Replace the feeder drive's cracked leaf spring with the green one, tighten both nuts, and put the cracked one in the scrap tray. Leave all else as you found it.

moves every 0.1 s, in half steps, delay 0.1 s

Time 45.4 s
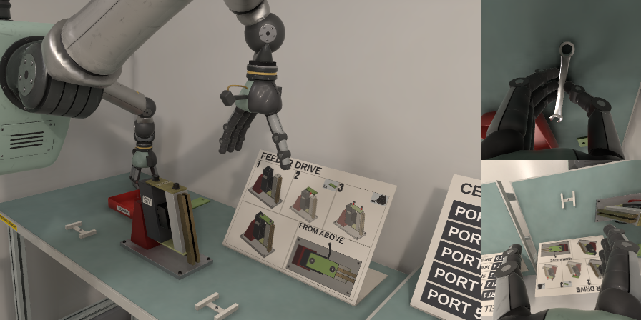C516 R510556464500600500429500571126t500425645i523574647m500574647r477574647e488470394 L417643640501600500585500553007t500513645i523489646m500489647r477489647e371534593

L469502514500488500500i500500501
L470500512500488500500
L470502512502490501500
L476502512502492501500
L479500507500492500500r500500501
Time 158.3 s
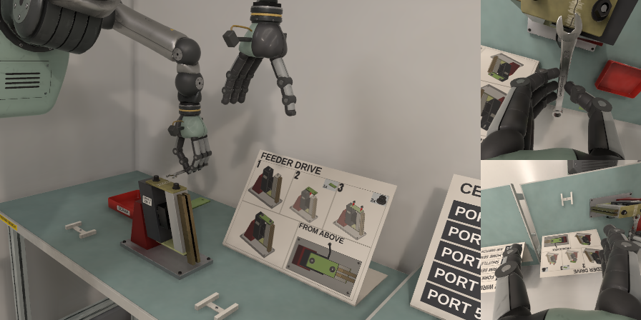C516 R510530464500600500429500571126t500425645i523574647m500574647r477574647e488443394 L471591544504600498415505553008t500514645i523490646m500489646r477488646e404489574

L544500453500528500500
L539498459501526498500
L526498470501522498500
L513502480500518500500
L503504490500512500500
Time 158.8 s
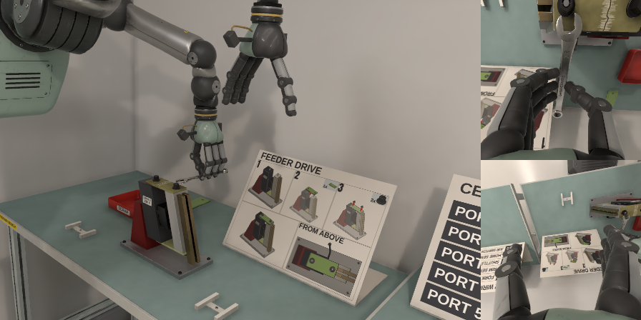C516 R510530464500600500429500571126t500425645i523574647m500574647r477574647e488443394 L481591534503600497430505571008t500514645i523490646m500489646r477488646e414490562

L498504493498508499500
hold
L496498499
hold
hold
hold
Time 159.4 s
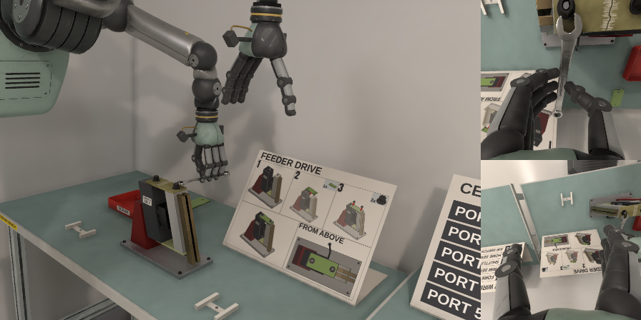C516 R510530464500600500429500571126t500425645i523574647m500574647r477574647e488443394 L482592532504600496433505574008t500514645i523490646m500489646r477488646e415490560

hold
L497498498
Le507494491
Re504498505 L495500496
L495500496
L492500497
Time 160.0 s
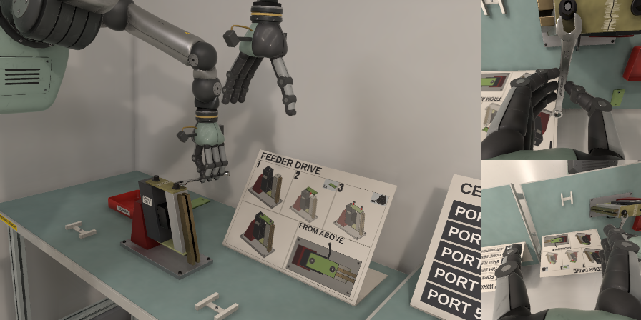C516 R510531464500600500429500571126t500425645i523574647m500574647r477574647e489442394 L481593532503600496433505574008t500514645i523490646m500489646r477488646e416489560

L495492496
hold
L495498496
L495498496
L494498495
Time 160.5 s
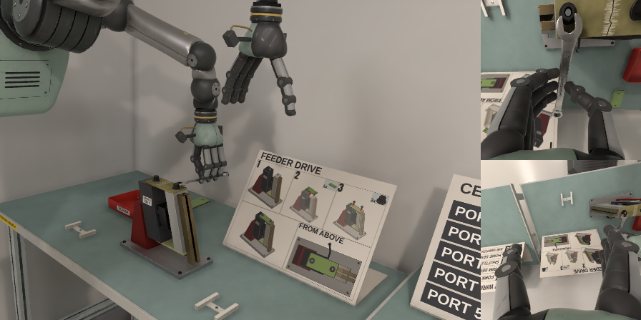C516 R510530464500600500429500571126t500425645i523574647m500574647r477574647e488443394 L481592531504600496433505574008t500514645i523490646m500489646r477488646e415490560

L492498497
L492498497
L494498495
L494498495
L494498495
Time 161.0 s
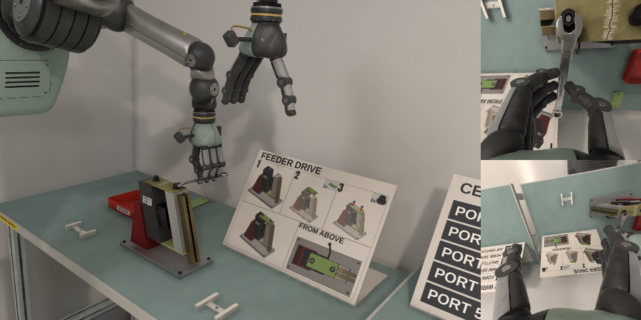C516 R510530464500600500429500571126t500425645i523574647m500574647r477574647e488443394 L480592530504600496433505574008t500514645i523490646m500489646r477488646e415490560

L492496497
L492496497
hold
hold
hold
L495498504502496501500
